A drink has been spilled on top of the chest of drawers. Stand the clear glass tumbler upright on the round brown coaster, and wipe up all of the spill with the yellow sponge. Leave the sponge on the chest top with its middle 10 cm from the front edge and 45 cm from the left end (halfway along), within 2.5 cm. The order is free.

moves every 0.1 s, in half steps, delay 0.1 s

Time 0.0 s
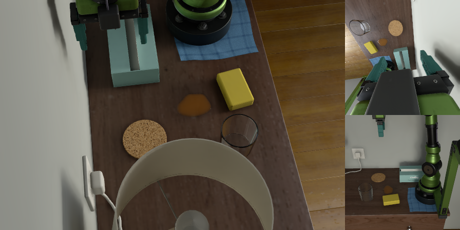C561 R474686389500600500401500487094e512635456

hold
R510508499498500500500
R524520501496500500500
R546538501494498499500
R566552500492498499500
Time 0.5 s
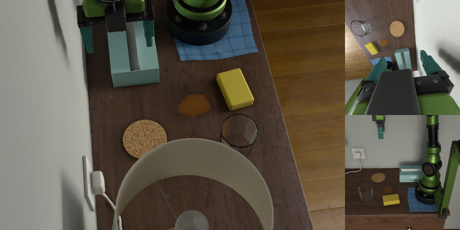C561 R477689389500600498401500487094e513635458

R580562501490498499500
R586564502488498497500
R587566500488498497500
R587566498490498499500
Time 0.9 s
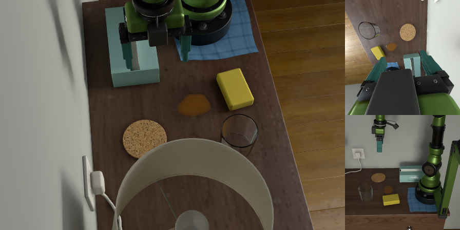C561 R495703389502600490401500485094e518634467

R589566498490496499500
R591566498488496497500
R589568500488498497500
R585570500488498497500
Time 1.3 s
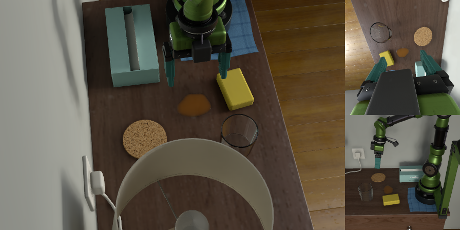C561 R517720389503598481401500483094e521634471

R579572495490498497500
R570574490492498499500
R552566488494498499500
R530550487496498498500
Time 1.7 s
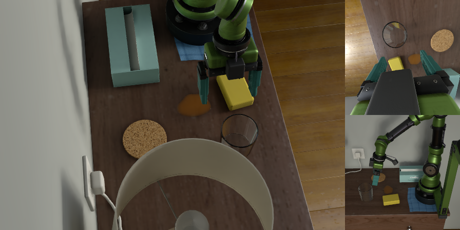C561 R532735387504597476402500482094e519634463

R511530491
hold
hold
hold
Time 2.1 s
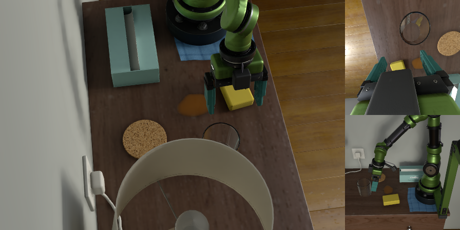C561 R533739386505597475402500481094e519634460

hold
R489502493500504500500
R476502485500508500500
R462502480500514500500
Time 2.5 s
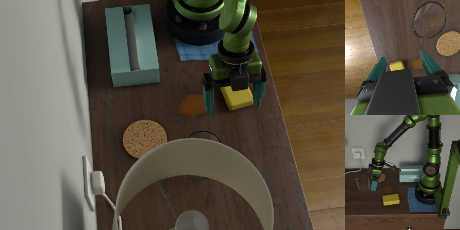C561 R531739384504597475401500484094e518634458

R455500475500516500500
R462500480500514500500
R474500485498510502500
R487500492
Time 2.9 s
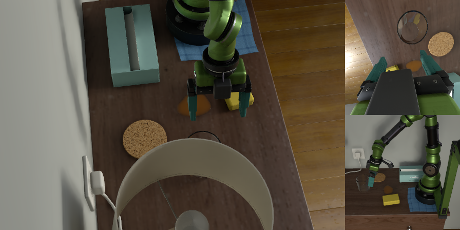C561 R523739380502597474400500493094e517635455

R496500498500502500500
hold
hold
R487500492500504500500
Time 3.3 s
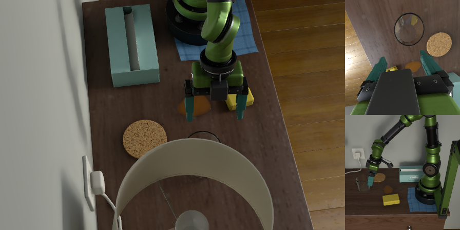C561 R522740380501597474400500495094e517635455

R476500483500508500500
R472500481500510500500
R476500485500508500500
R483500492
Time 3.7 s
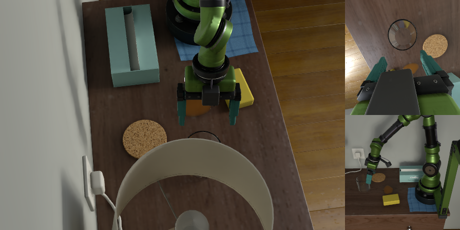C561 R517740376500597474400500501094e515635452

R494498497500502500500
hold
hold
R499514488
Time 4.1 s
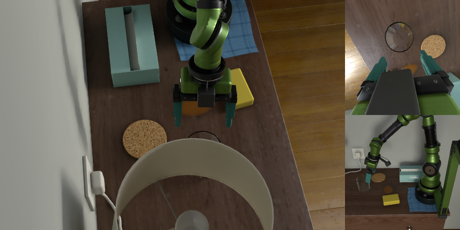C561 R516739376500597474400500502094e515635452

R499530474
R500544462
R499548454
R497546455
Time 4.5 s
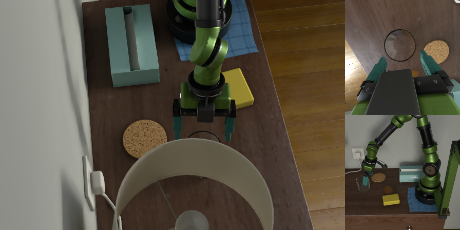C561 R516748368500597475400500502094e513639439

R496538463
R499530472
R501524478
R501514488
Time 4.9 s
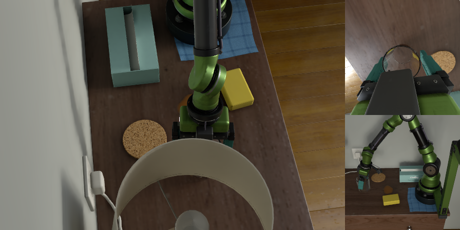C561 R516755361500597474400500502094e512643430

R500504496
hold
R500498500500500500472
R500500500
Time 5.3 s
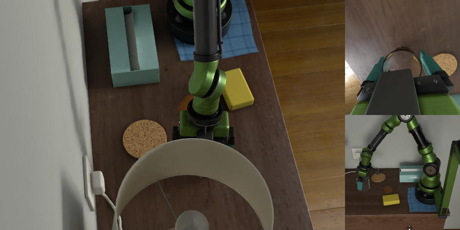C561 R516755361500597474400500502094e512643429

hold
hold
hold
hold
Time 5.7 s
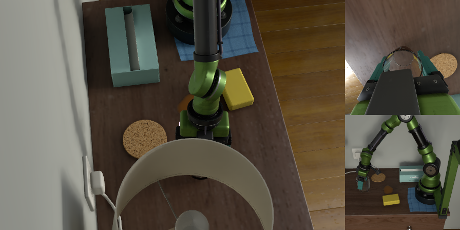C561 R516756361500597474400500502081e512644429

hold
hold
R498480502
R496460502
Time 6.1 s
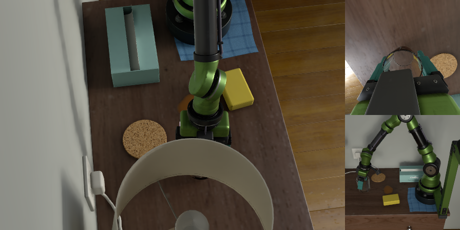C561 R516755361500597475400500502081e512644429

R492454501
R489460505
R493476505
R498490502
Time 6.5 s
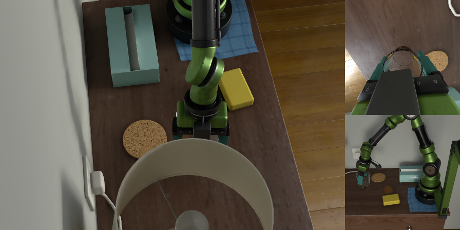C561 R514747362500597474400500502081e511641435

hold
hold
R481498508500502500500
R461498520500506500500
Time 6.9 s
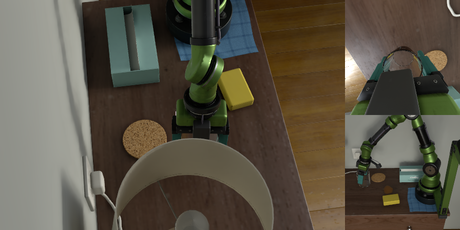C561 R513746362500597474400500502081e511640436

R438500533500510500500
R421504543500512502500
R410506544500512500500
R411510542500512500500
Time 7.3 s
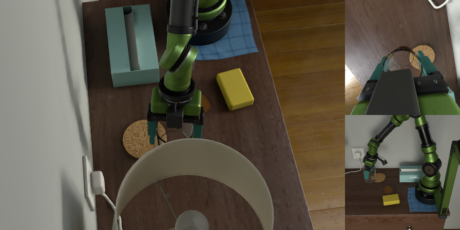C561 R499747370497597474400500509081e509639441

R426522534500510500500e469504507
R449534526
R472532515500502500500
R489524505
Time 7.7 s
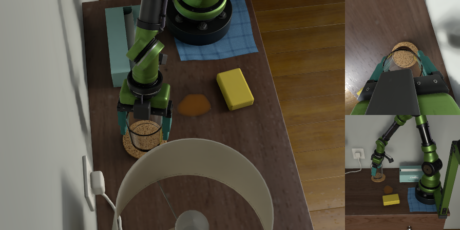C561 R485753376497597474401500515081e503639442

R498512500
R502506502
hold
hold
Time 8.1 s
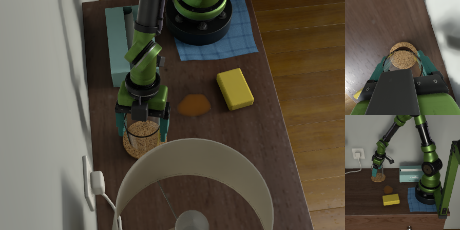C561 R484754376496596474401500515081e501640440

R500508502502500500514
hold
hold
hold
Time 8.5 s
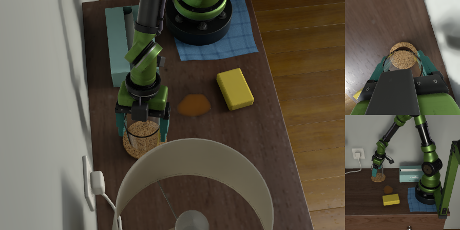C561 R484755376496597474401500515089e501640440

hold
hold
hold
hold
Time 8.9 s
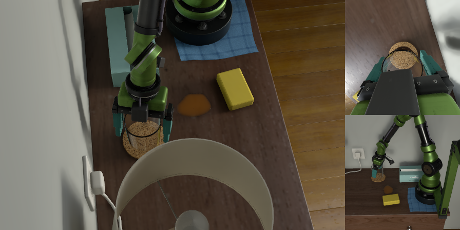C561 R484755377496597474401500515094e501641440

R503486510
R503470525
R506454539
R508442549
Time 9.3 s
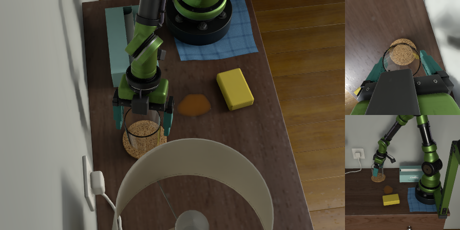C561 R484751380496597474401500515094e503639443

R514440554502498500500
R526448551504496500500
R549468546508488499500
R570492540512480499500
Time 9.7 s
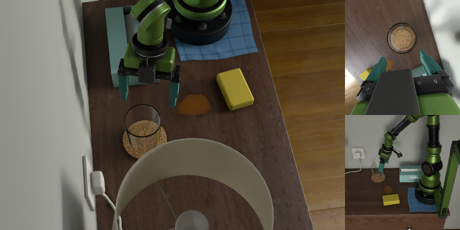C561 R489739391496597476401499513094e514634459

R586508536514476500500
R595514533516474502500
R595518535516472502500
R595524535516472500500
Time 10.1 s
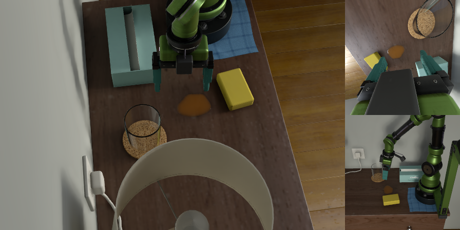C561 R510741400499599487400498491094e521634466

R595528533516474500500
R591530529514476500500
R584536526512480499500
R574544525510486499500
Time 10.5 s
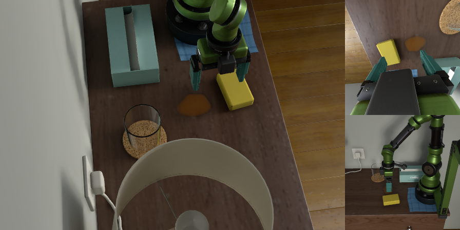C561 R528747406499600496403499475094e521634464

R552540518504492498500
R531528512
R514514504500500498500
R504506500
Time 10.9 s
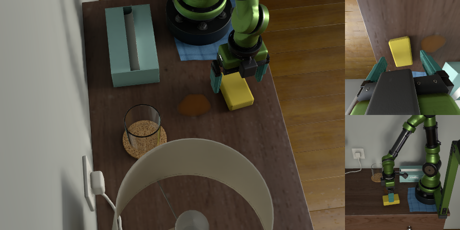C561 R538754410500600500405500470094e518635453

hold
hold
R498518500500500500482
R498538500
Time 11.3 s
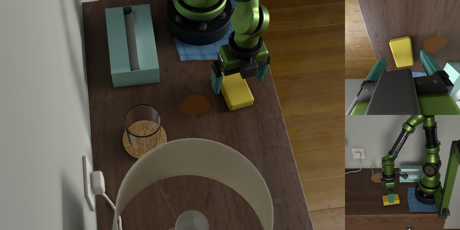C561 R538755409500600500405500470094e518635453

R502544500
R502538500
R502522500
hold
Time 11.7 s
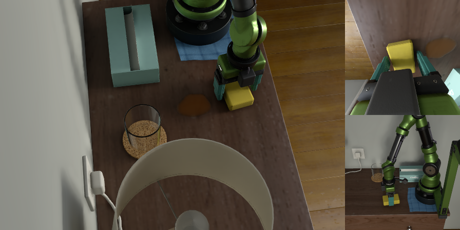C561 R538763410500600500405500470076e516638442

R500500500
R500500500500500500470
hold
R500500500
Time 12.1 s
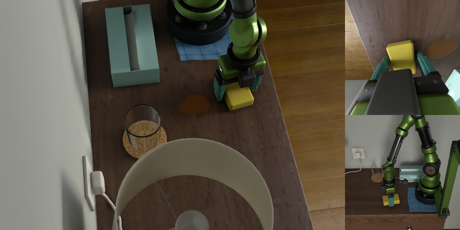C561 R538764410500600500405500470076e516638441

hold
hold
hold
hold
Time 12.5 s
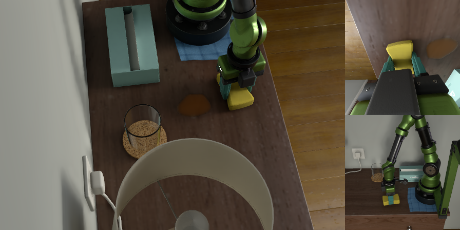C561 R538764410500600500405500470047e516638441

hold
hold
hold
R491502495500506500500
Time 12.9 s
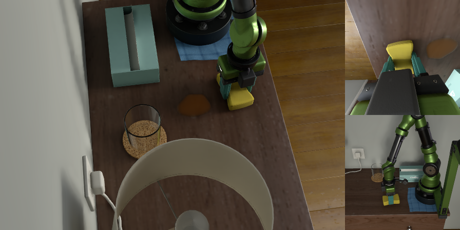C561 R538764410500600500405500470047e516638441

R481502490500514500500
R468504484500524500500e483504492
R458506479500532500500
R458506477500534500500
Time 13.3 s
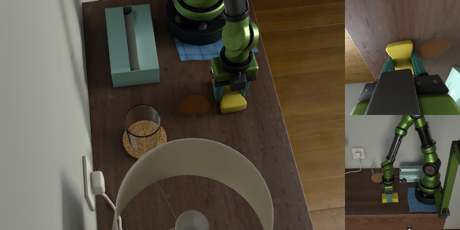C561 R533764407500600500401500483047e514639440

R460504477500530502500
R456504481500522502500
R449504488500514500500
R442502495
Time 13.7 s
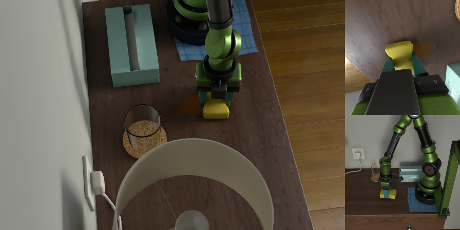C561 R524765403501600500400501503047e511639438

R438502499500502502500
R438502499
R440502497
R444502496
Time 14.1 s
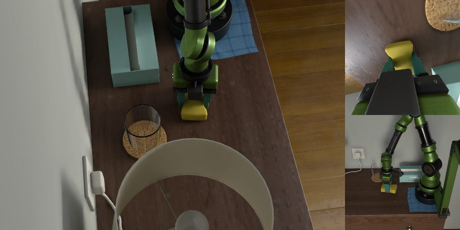C561 R511765402501600500400501505047e506639440

R455502493
R485502490
R516502488
R542502489
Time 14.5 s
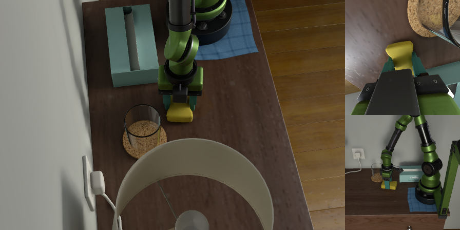C561 R506765400500600500400500505047e503640439

R557502493
R565502497
R564500499
R563496499
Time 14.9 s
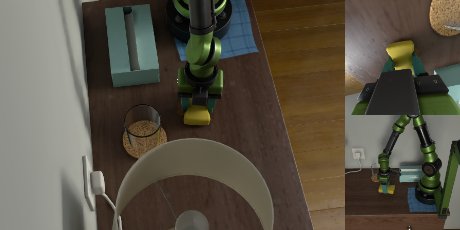C561 R517765399500600500400500505047e507640438

R559490495
R551478480
R542470465
R532476463
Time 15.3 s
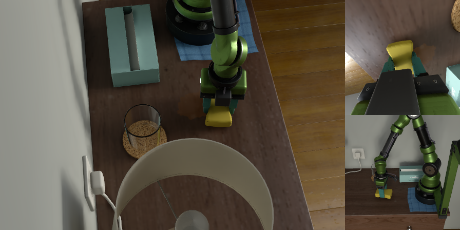C561 R529760395500600500400500504047e512640437

R522488468
R512496481
hold
hold
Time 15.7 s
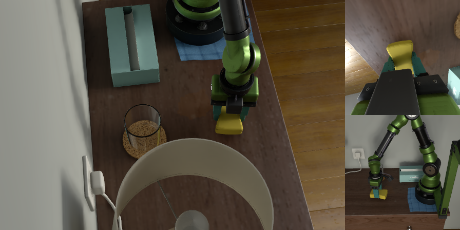C561 R532759390500600500400500504047e513641435

hold
R512502485
R526504469e497514470
R535508458
